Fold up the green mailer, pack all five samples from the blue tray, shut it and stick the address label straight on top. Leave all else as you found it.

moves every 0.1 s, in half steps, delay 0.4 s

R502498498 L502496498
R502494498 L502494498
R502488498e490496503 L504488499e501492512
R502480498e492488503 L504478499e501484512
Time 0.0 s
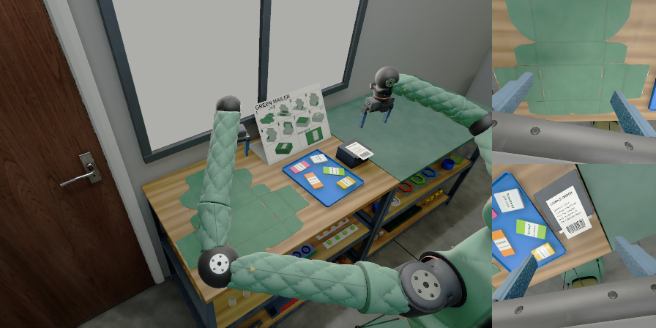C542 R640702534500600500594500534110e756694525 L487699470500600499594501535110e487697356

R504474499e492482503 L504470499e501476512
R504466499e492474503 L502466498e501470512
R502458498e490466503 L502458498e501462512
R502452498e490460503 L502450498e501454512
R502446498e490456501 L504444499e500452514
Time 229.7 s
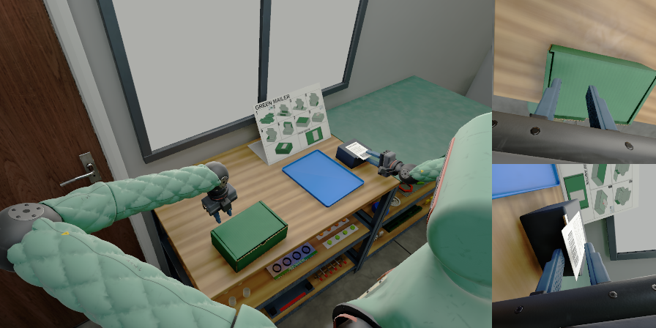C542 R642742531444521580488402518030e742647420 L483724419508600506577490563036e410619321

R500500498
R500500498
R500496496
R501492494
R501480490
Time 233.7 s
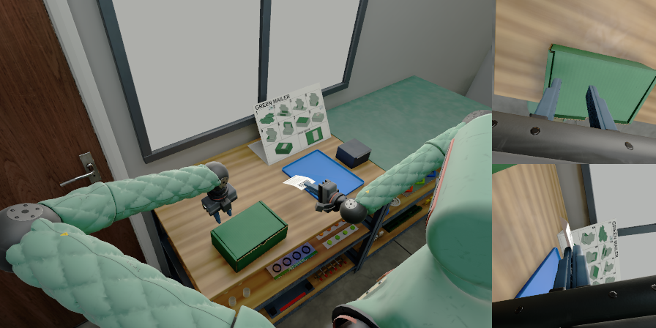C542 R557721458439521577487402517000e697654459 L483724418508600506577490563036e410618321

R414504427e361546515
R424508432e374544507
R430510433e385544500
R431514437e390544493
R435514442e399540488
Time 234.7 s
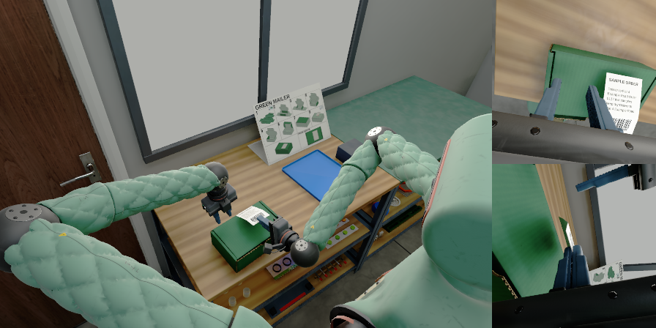C542 R512725420438521575487402517000e626678470 L483724418508599506577490563036e410618321

hold
R500500500
R502500502
R504500502
hold
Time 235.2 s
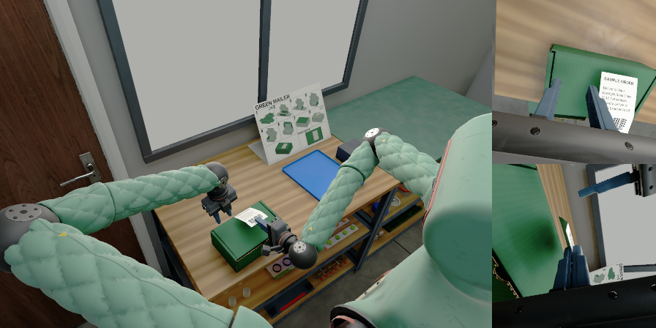C542 R512725420437521575487402517000e623679470 L483724418508599506577490563036e410618321

R502498498
hold
R502500498
R506514497
R511526493500498500500
R513530490
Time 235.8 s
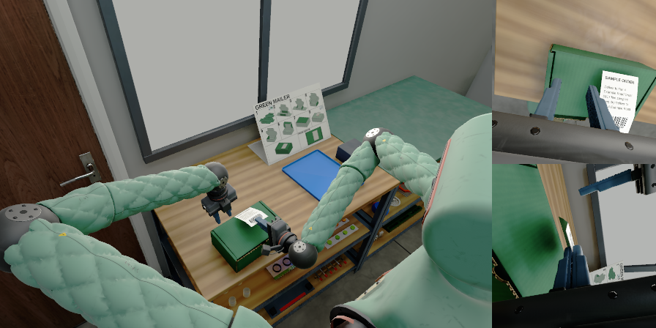C542 R512726420437521575487402517000e624679470 L483724418508599506577490563036e410618321

R513528490e500512496 L506498501500500502500
R511528489 L528510518498500504500
R511526491 L550520536495500505500
R511526493 L563522544493500507500e547512596
R506520497 L563518542495498509500e549510593
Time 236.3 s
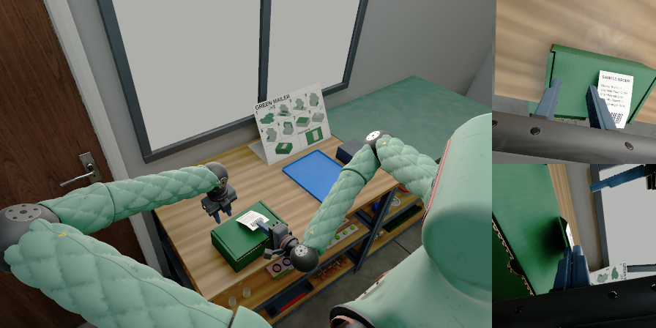C542 R514731419437522574486402517000e625682469 L483724418508599506577490563036e410618321

R502510496 L560520538495498507500e546516582
L551528530495500505500e547524576
L530542520e534532554
R500496496 L511550505
L502546496
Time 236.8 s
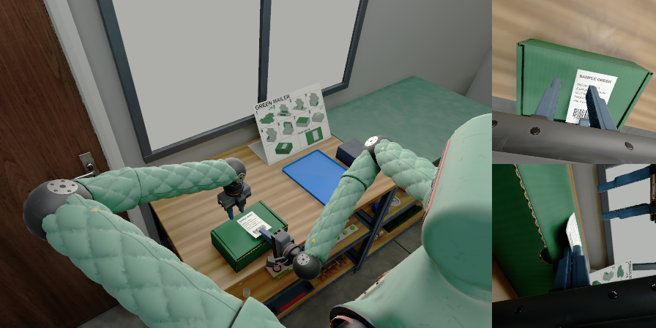C542 R516738418437521574486402517000e625686467 L495729427502600502577497564036e419620340

L500528496
L502512498
hold
hold
R500498496500498500514
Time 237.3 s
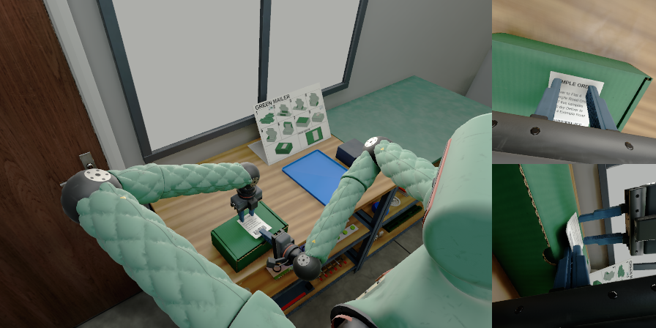C542 R516739418437522574486402517000e625687467 L503740432500600499577501564036e426626351

R500498496500498500512
hold
R500502496
R500504496500500500500
hold
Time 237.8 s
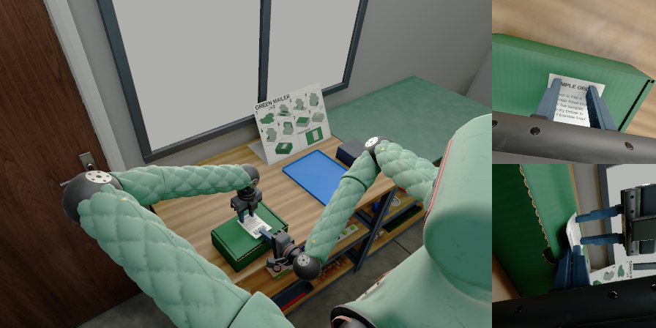C542 R516739418437521574486402517000e625687467 L503741432500600499577501564036e426627352

R508502487
R522498468e526532489
R547494476e558532489 L507496489
R573488513e590492503 L521476474
R584478551e615450514 L531474463
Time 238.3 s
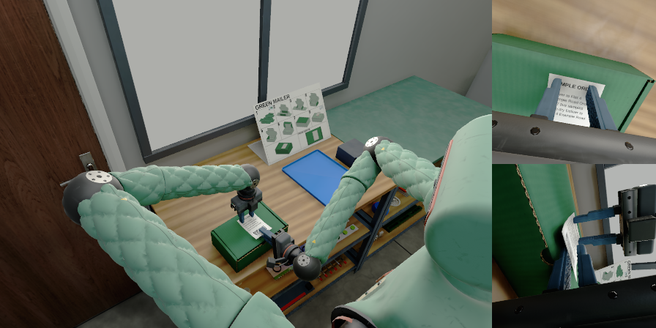C542 R516738418437520575487402516011e625687467 L503741432499600500577501564036e426627352

R584476571498500500500e630430512 L531494461
R573476581498502498500e628424508 L522516468
R560474590497502496500e621418501 L510520483
R545476592495500493500e610420493 L506506487
R539476593495500493500e602420490 L515480478
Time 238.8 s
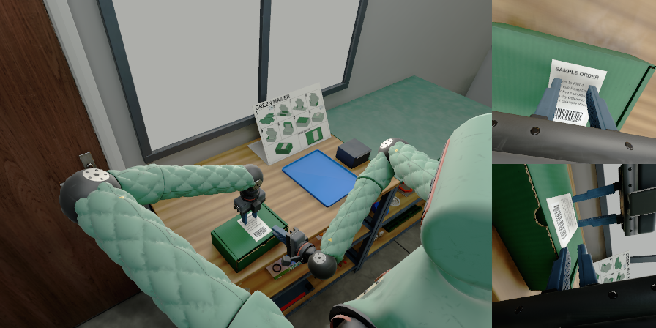C542 R530736420437521575487402516012e644687467 L507738428500600500577500564036e426624351

R537474589493500495500e593428483 L524478467
R538472585493500495500e589438477 L531496461
R530478566495500495500e567454480 L526516469
R514488530 L512524487
L498504498
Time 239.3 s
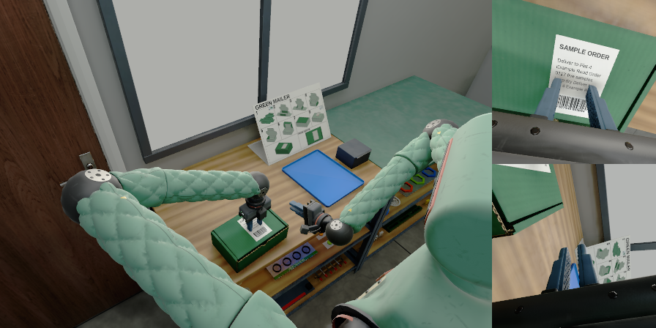C542 R546730445438527574483404520012e676666467 L511740422500600499577500564036e426625351

L494466497
L496456498
L500472496e502486500
hold
hold
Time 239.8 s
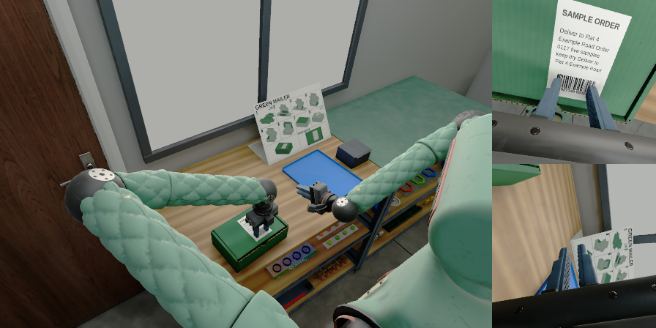C542 R552726459439531573480405524012e690656462 L516741417500600499577501564036e426626352

hold
hold
hold
R497496494 L499498496
R497496494 L499498496
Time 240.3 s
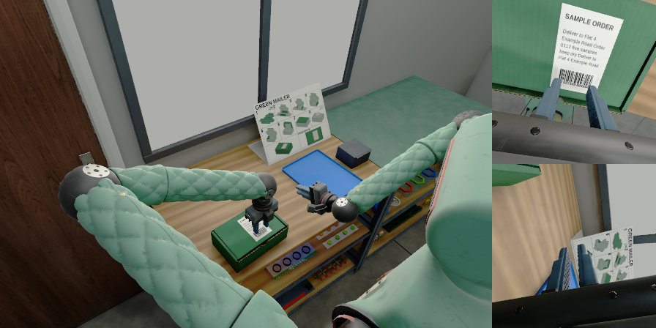C542 R552726459439531573480405524012e691656462 L516736417500600499577501564036e426622351

hold
R498498498
hold
R500498496500500500540 L498496498500500500540
R500498496500500500540 L479484477505500495540
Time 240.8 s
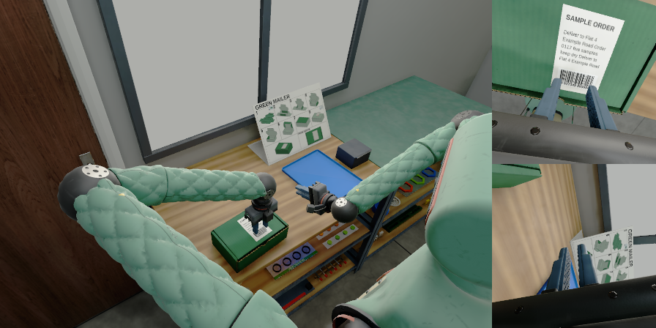C542 R552726458439531573480405524012e690656462 L516736416500600499577500564036e426622350

R500496498500500500540 L452468448512500487540
R497496496502500500540 L432456431516500482540e422498366
R497496494502500500535 L426452429517500480526e427496352
L430450433517500480500e438502347
L433450435514500482500e446508344
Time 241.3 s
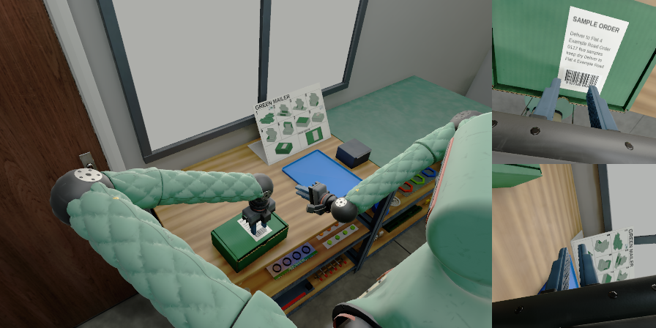C542 R552726459439532572480405525025e689656463 L512734414503600502577497564049e423622347

L437450436514500482500e457514340
L435452436514500482500e466518333
L435456436514500482500e480524336
L435458436514500482500e491526340
L455472452512500487500e499522389
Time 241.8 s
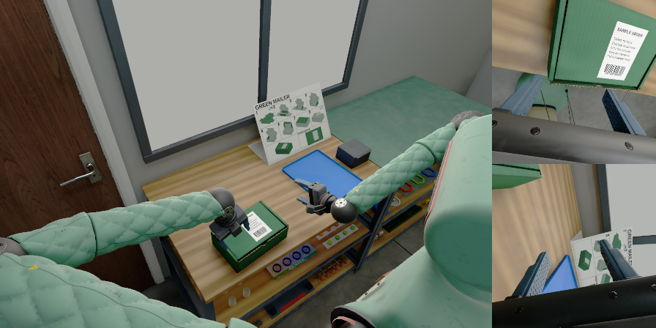C542 R551726458439531573480405524070e690656462 L493721395521596517574473562085e404620305

hold
L500498498
L504500502498500500500
hold
hold
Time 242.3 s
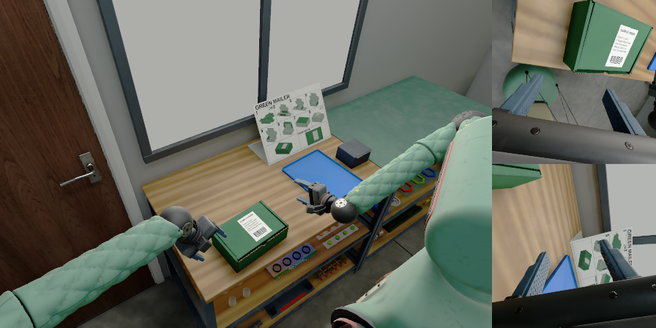C542 R551726458439531573480405524070e690657462 L478711380534589529569455557085e399626261

hold
R502496496 L502498496
R504496497 L504498497
R504496499
R504496499
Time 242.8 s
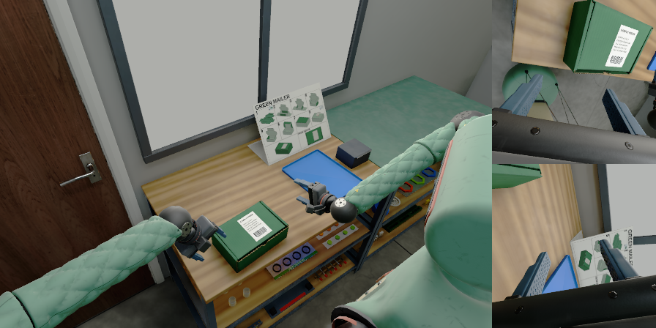C542 R551726459439531573480405524070e690656462 L478711381534589529569455557085e400626260

hold
hold
hold
R500498498
hold
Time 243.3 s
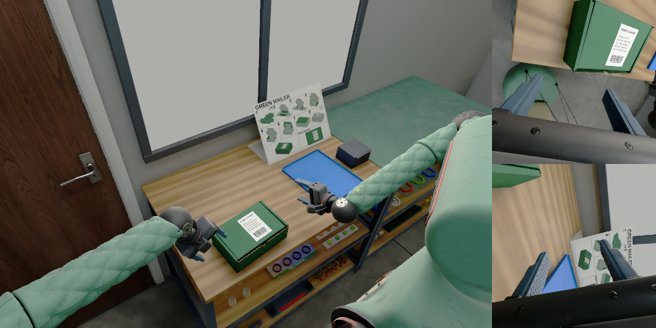C542 R552726458439531573480405524070e691656462 L479712380534589529569455557085e400626260

hold
hold
hold
hold
hold
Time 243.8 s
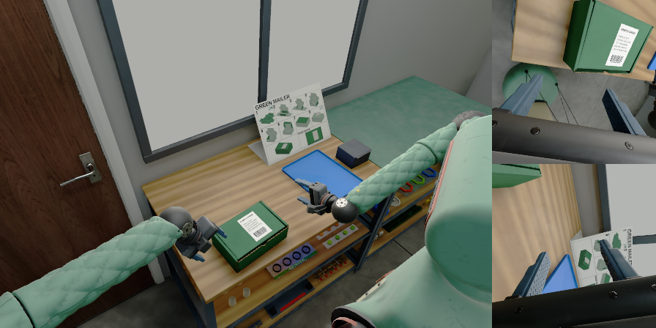C542 R552726458439531573480405524070e691656462 L479711380534589529569455557085e399626260

hold
hold
hold
hold
hold
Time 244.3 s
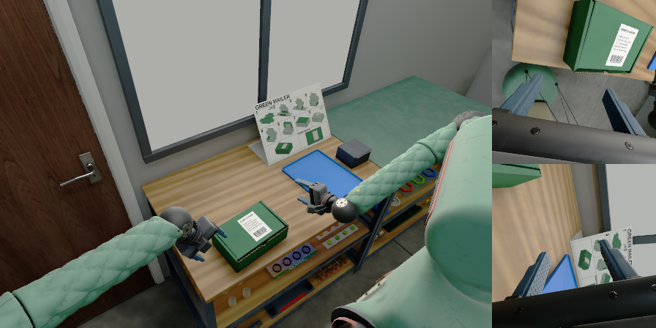C542 R552726458439531573480405524070e691656462 L479711380534589529569455557085e400626260

done
